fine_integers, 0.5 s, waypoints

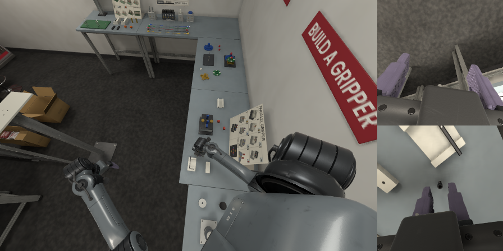R 295 -283 912, 0 0 -100, 100 9 0, 27. L 587 174 1116, 0 0 -100, 0 -100 0, 94. Base. Camera 200 -49 1851, 29 -35 -89, -77 -64 0
29507,-28303,91244,21244,23137,-64,2655,58672,17354,111646,-31415,0,7,9400,0,0,0

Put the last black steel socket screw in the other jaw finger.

29443,-28612,88566,21317,23077,-45,2655,58681,17357,111648,-31416,-1,2,9400,3,5,0
